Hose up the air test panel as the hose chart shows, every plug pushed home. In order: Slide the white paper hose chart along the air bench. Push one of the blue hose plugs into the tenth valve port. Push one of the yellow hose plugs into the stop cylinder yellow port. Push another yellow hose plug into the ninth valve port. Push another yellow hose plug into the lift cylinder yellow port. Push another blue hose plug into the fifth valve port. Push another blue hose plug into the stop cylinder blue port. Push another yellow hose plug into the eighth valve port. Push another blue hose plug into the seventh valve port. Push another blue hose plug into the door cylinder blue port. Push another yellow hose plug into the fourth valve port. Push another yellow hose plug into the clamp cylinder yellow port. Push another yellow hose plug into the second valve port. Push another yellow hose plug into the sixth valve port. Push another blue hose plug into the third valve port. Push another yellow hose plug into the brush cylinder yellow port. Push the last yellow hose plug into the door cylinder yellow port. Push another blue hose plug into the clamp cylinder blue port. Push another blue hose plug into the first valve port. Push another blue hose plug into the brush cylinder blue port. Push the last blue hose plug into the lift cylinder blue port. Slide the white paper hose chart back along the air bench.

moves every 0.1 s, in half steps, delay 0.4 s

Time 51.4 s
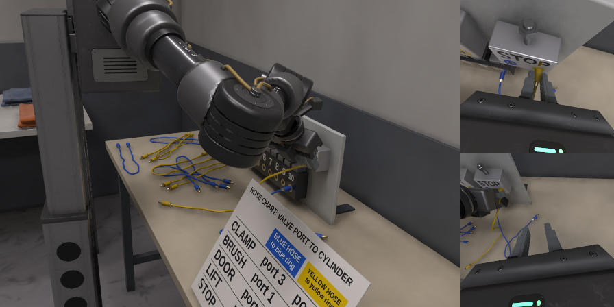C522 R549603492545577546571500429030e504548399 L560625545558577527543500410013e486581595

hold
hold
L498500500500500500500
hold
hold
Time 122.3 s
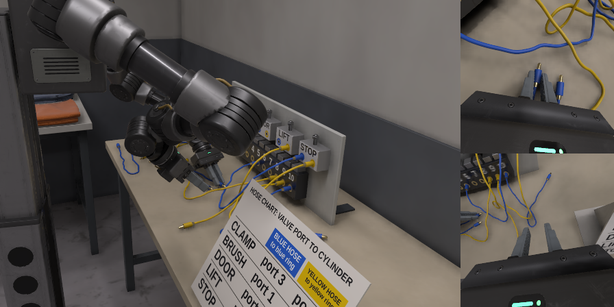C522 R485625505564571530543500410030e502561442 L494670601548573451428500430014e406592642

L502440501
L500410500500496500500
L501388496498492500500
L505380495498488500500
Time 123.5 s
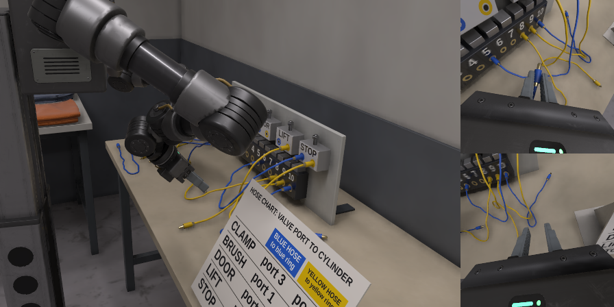C522 R485625505564571530543500410030e502561442 L498630598559573466450500413014e402586651

L512516489500470500500e502518467
L510516491500476500500
L511518495502480500500
L511522495502480500500
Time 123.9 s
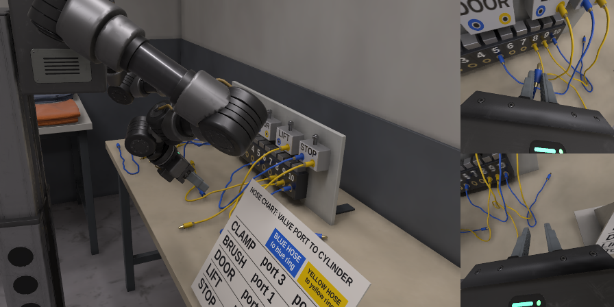C522 R485626505564571530543500410030e502561442 L504627593568573490486500401014e404595639

L514526497500478500500
L522538499500474500500
L536552503500470500500
L550570512500468500500
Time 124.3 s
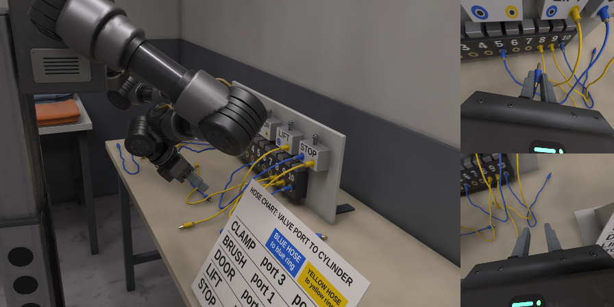C522 R485625505564571530543500410030e502561442 L507631591568573503505500400014e407597634

L561582520500470500500
L557574521500478500500e541508442
L548554519500486500500
L537536516500492500500
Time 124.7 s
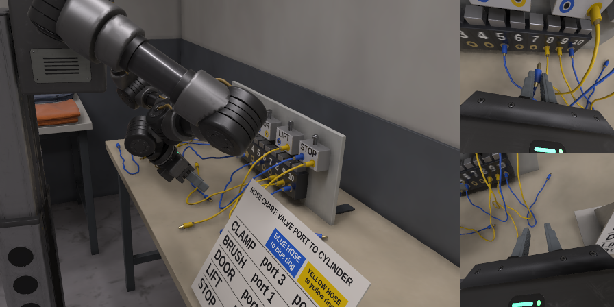C522 R485625505564571530543500410030e502561442 L512639591566573516525500403014e417596631

L526524514
L515510509
L504502501
hold
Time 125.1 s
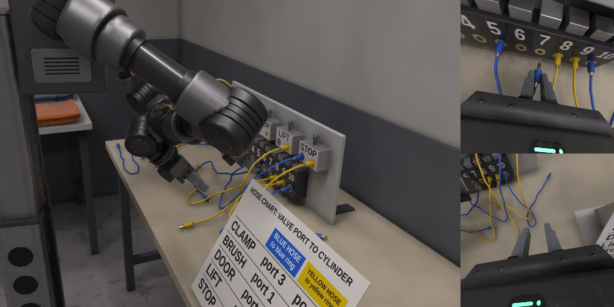C522 R485626505564571530543500410030e502561442 L525656595562573528541500409014e428597617

hold
hold
hold
hold
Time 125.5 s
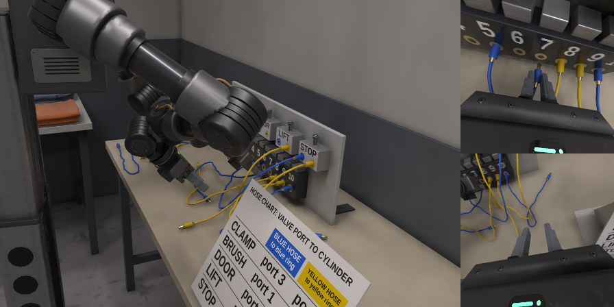C522 R485625505564571530543500410030e502561442 L528658597562573529542500409014e429597616

L505498503
L509498504
L511498503
L509498504
L509500504
L509500504
L512500505
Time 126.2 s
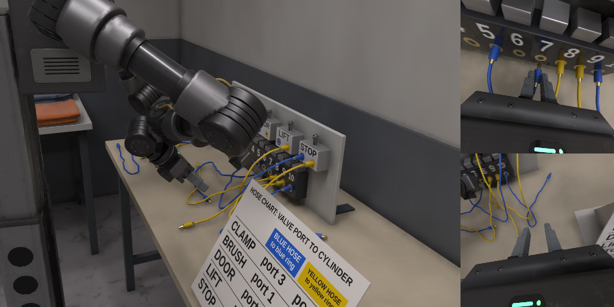C522 R485625505564571530543500410030e502561442 L529657597562573529542500409014e429597616

L512498505
L509498504
L511498503
L514498505
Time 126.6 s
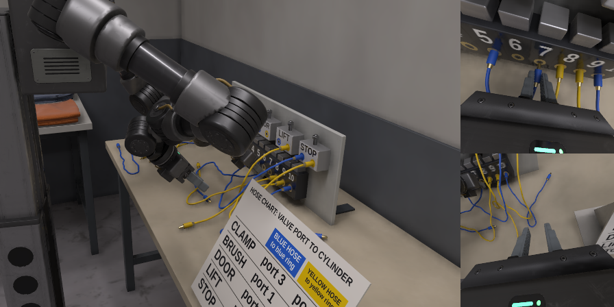C522 R485625505564571530543500410030e502561442 L531657598562573529542500409014e430597615

L516498506
L516498506
L516498508
L519500510
